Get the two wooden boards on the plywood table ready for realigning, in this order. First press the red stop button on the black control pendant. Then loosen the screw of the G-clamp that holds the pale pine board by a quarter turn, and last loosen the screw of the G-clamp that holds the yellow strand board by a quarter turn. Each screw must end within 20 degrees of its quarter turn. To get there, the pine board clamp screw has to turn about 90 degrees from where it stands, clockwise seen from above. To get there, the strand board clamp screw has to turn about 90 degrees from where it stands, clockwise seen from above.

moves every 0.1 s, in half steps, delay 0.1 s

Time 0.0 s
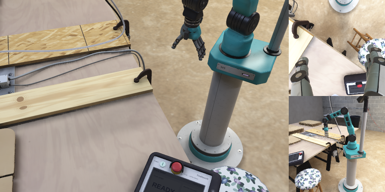C545 R548689500500600500588500453106t500436622i519562623m500562623r481562623

hold
R497506484499498503500t500503500i500496500m500496500r500496500
R493514458496496506500t500507500i500493500m500493500r500493500
R489520432490496507500t500510500i500490500m500490500r500490500
R487526414487496511500t500511499i500490499m500490499r500490499
R485530406487496511500t500510499i500489499m500489499r500489499
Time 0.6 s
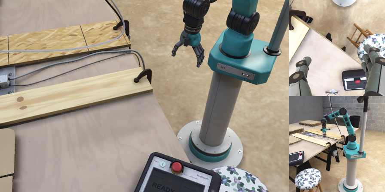C545 R546692490495600495589502455095t500444622i519554624m500554624r481554624

R484530404487496511500t500508500i500489500m500489500r500489500
R484530404485498511500t500506500i500489500m500489500r500489500
R484530404485498511500t500505500i500489500m500489500r500489500
R484530404484498509500t500506500i500488500m500488500r500488500
R484530404483500507500t500508499i500489500m500489500r500489500
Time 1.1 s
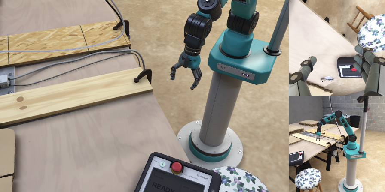C545 R542701463486597482590505457070t500453622i519538623m500538623r481538623

R485530406483500507500t500509499i500495500m500495500r500495500
R485530406482500508500t500510500i500496500m500496500r500496500
R484530404482502508500t500510500
R484532404483502507500t500502500i500497500m500497500r500497500
R484532404483502507500t500513498i500491499m500491499r500491499
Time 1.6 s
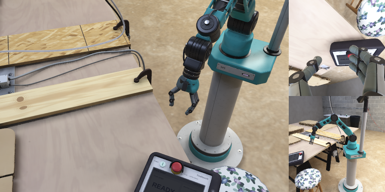C545 R537710434479592466589504455050t500465622i519530623m500530623r481530623

R484530404481502506500t500502500i500499500m500499500r500499500
R484530404481502506500
R485530408483502506500t500500501
R487526420484502503500
R488520437486502502500t500501500
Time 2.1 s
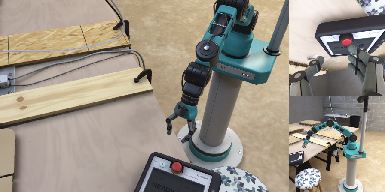C545 R533717411474585454588502453045t500468622i519528623m500528623r481528623

R493512460490502503500i500501500m500501500r500501500
hold
hold
hold
R497502497
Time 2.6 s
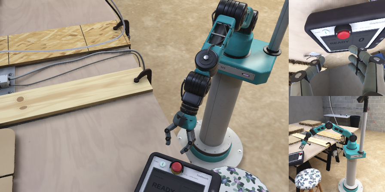C545 R532719404472582450588500452045t500469622i519529623m500529623r481529623

R486516483
R478534471
R475544468
R476544470
R486540482
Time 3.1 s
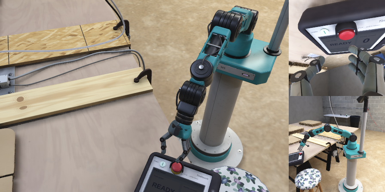C545 R527727397472582450588500452045t500469622i519529623m500529623r481529623

R494536494
R500526500
R501520502
R501516502
R501520504
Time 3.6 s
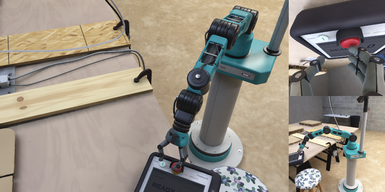C545 R526733396472582449588500452045t500469622i519528623m500529623r481529623

R501520504i500501501
hold
hold
R502478508
R504448520503502501500
R511434547499504503500
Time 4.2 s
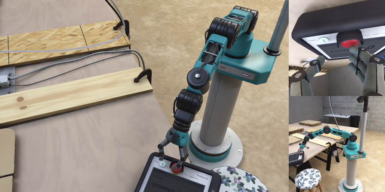C545 R527729399472582450587500451045t500469622i519530623m500529623r481529623

R519448578
R523476598500504500500
R525504605500506500500
R529520608498506501500
R527526611498506501500
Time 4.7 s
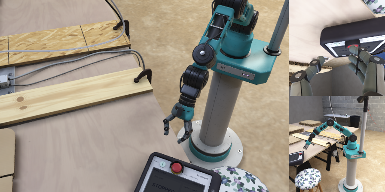C545 R532724421469581450585500448045t500469622i519530623m500529623r481529623

R526532607500506500500
R525534605500506500500
R523538604500508500500
R519540603499510503500
R517544604499510503500
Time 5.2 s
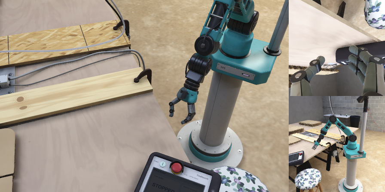C545 R539734453464579451581500442045t500469622i519530623m500529623r481529623

R513548605498510501500
R509554600496512501500
R504556597497514503500
R500560597496516506500
R496562594494516506500
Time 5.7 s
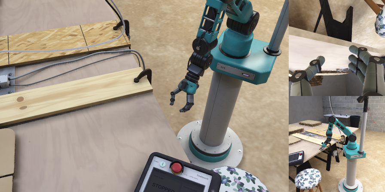C545 R541749480457577453574500432045t500469622i519530623m500529623r481529623

R491566591494518506500
R488570588492520509500
R485574585491520511500
R480576582491520511500
R478578581492522513500
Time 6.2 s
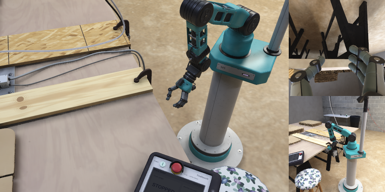C545 R537768504442569456560500420045t500469622i519530623m500529623r481529623

R475578579490522516500
R472578576490522516500
R471580574492522515500
R473580574492524515500
R473578572492524515500
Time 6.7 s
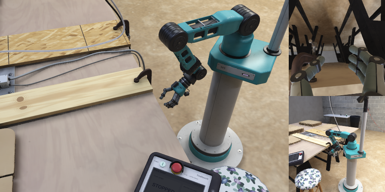C545 R530789525425557465542500409045t500469622i519530623m500529623r481529623

R477564558496518514500
R482548543497514509500
R490528526497508505500
hold
hold
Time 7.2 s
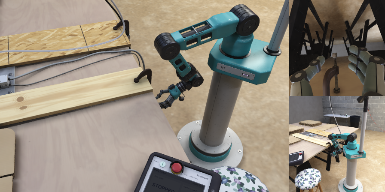C545 R526800535418550472532500405045t500469622i519530623m500529623r481529623

hold
R474504490495500512500
R445508480492500526500
R436508478492500526500
R439506480494500521500
R448504481495500516500
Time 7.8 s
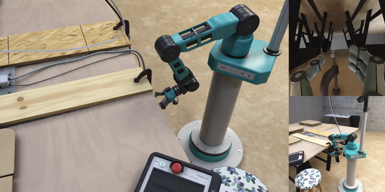C545 R516801532412537470532500405045t500469622i519530623m500529623r481529623

R458502480495498512500
R474502479
R491500480501496502500
R504500480500494500500
R509500476500494500500t500502500
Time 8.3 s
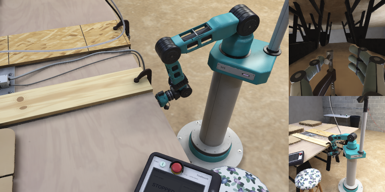C545 R507802527409528468534500406046t500468622i519530623m500529623r481529623

R510500474500494500500
R505498471500494500500t500511500
R500498468500494500500t500517499
R494498468500494500500t500521499
R489498472500494500500t500523499
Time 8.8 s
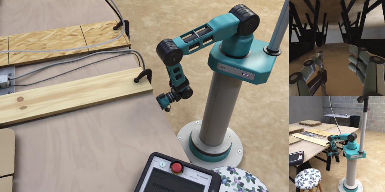C545 R508802520411528463538500408057t500457622i519530623m500529623r481529623

R483498474t500522498
R482498476500496500500t500518498
R483500480t500513497
R490500489t500507498
R497500497t500502499
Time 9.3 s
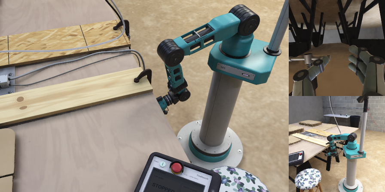C545 R504802515412528461541500409034t500480620i519530623m500529623r481529623

Rt500499500
Rt500497501
Rt500495502
R502502506t500493502
R512510530501504497500t500492502
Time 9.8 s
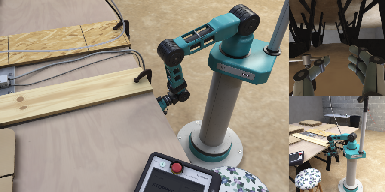C545 R504802515412528461541500409037t500477621i519530623m500529623r481529623

R525516557502510493500t500493501
R533516582503516491500t500495500
R533512596505520488500
R532504601505522488500t500498500
R533498603504524486500
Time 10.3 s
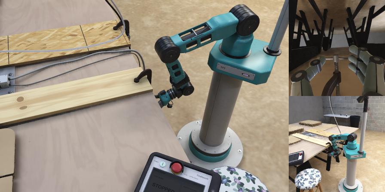C545 R511805534411536473529500404044t500470622i519530623m500529623r481529623

R531494603504526486500
R527490605502526487500
R527486603502528487500
R525484603501530485500
R522484602500530485500
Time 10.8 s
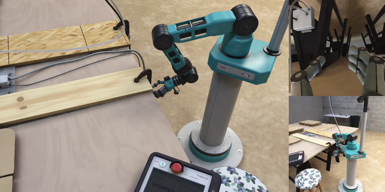C545 R520802566413550499502500400044t500470622i519530623m500529623r481529623

R519484603500530485500
R513484605499532484500
R506482605496532482500
R498482606496530482500
R488484607496528480500
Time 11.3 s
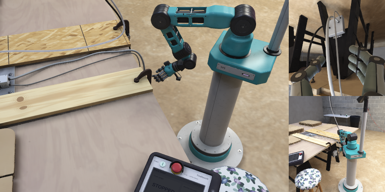C545 R523798592423561519476500403044t500470622i519530623m500529623r481529623

R477486606494526481500
R467486601495522485500
R451490596496518489500
R434494588498512494500
R420498572501506502500
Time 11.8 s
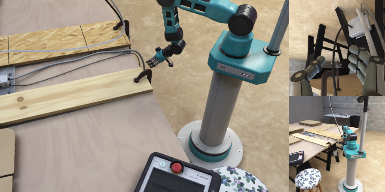C545 R512795621437572531456500410044t500470622i519530623m500529623r481529623

R415502557504502507500
R424504539505502509500
R443502527502500508500
R471500514501500504500
R493500504
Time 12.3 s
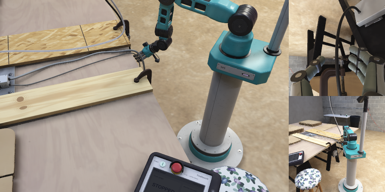C545 R495796632434567534455500411044t500470622i519530623m500529623r481529623

hold
R500500500
R494502502501500502500
R473510515506498511500
R452518528509496522500
R443520533509496527500
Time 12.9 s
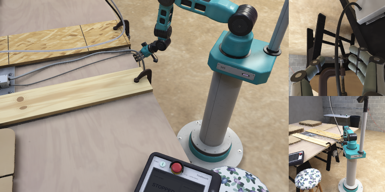C545 R492797633431564534455500411044t500470622i519530623m500529623r481529623

R440518534509496527500
R441514532510494526500
R445510530507494523500
R450506527507494521500
R455504523506492517500
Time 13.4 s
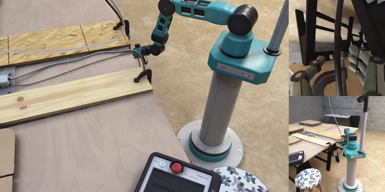C545 R475801643416542535460497408044t500470622i519530623m500529623r481529623

R463502510504492511500
R471500495502494508500
R482500485501494504500
R493502479
R501502477500498500500
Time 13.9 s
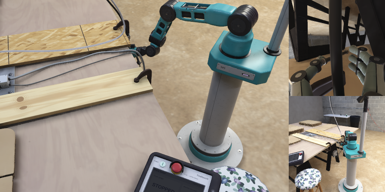C545 R467801643411534532465497406045t500469622i519530623m500529623r481529623

R503502472500496500500
R504504467t500507499
R504506465497496499500t500511499
R501508464497496499500t500514499
R499512465495496497500t500517499
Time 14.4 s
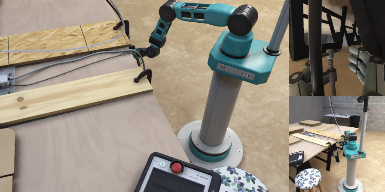C545 R467799638410533529468498405055t500459622i519530623m500529623r481529623

R493512466495496497500t500518499
R486512471496496499500t500520498
R481512473496496499500t500521498
R481510479496496499500t500519497
R488504489
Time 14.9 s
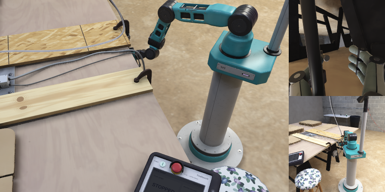C545 R465800632410534526472497404044t500470621i519530623m500529623r481529623

hold
Rt500503500
Rt500500501
Rt500497501
R507504502500502500500t500496501i500499500
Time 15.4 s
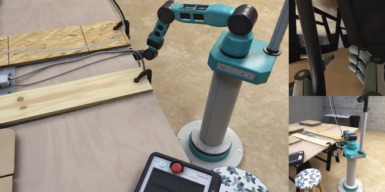C545 R463800631409534525473496404034t500480620i519530623m500529623r481529623

R525502513499506496500t500490501i500502500m500503500r500503500
R543500524498512492500t500485501i500506500m500507500r500507500
R558494523498514488500t500480501i500510500m500510500r500510500
R568488514496514482500t500477500i500512500m500512500r500512500
R577478496492512475500t500481499i500512500m500512500r500512500
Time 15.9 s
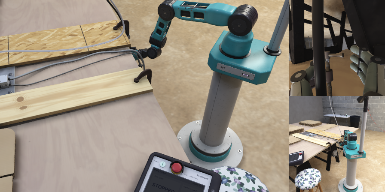C545 R472800634413539530466497406051t500468622i519534623m500534623r481534623

R580470481488510470500t500486500i500512500m500512500r500512500
R584466473489508466500t500489500i500512500m500512500r500512500
R579468472490508468500t500489500i500512500m500512500r500512500
R565472475491508471500t500490500i500512499m500512500r500512500
R549480482493506479500t500490500i500511499m500511500r500511500
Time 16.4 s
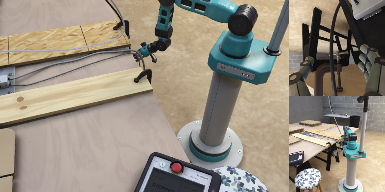C545 R495793629431565532457499410094t500445622i519553624m500553624r481553624

R525490492496502489500
R508498498
Rt500498500m500501500r500501500
hold
hold
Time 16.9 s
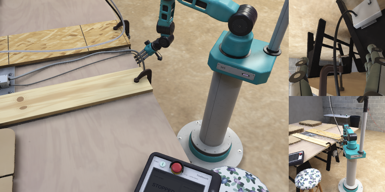C545 R500791628436571531456500410106t500436622i519563623m500563623r481563623

hold
hold
hold
hold
hold
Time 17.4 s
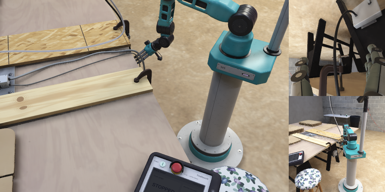C545 R500791628437571531456500410106t500436622i519563623m500563623r481563623

hold
hold
hold
hold
hold
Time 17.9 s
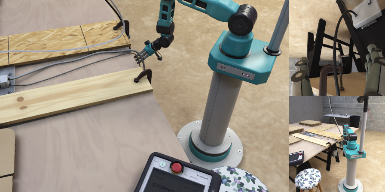C545 R500791628437571531456500410106t500436622i519563623m500563623r481563623

hold
hold
hold
hold
hold
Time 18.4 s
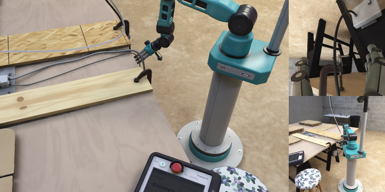C545 R500791628437571531456500410106t500436622i519563623m500563623r481563623

done
